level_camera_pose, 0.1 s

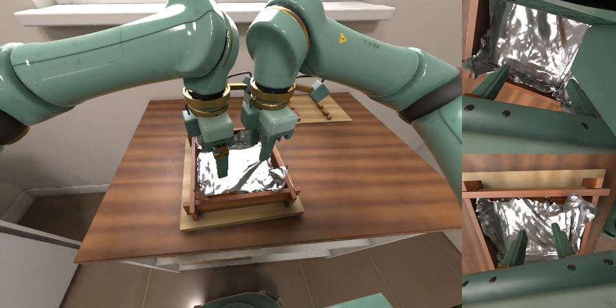R 64 263 239, 0 100 0, 34 0 -94, 40. L -35 263 220, 0 100 0, 34 0 -94, 95. Base. Head -10 50. Camera 374, 0 77 64, 100 0 0
R516566310500600500534500406040 L491566305500600500534500406095 B500500500 E500500

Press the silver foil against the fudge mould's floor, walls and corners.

R517568305500600499520499402040 L491569306500600500520500402095 E501500
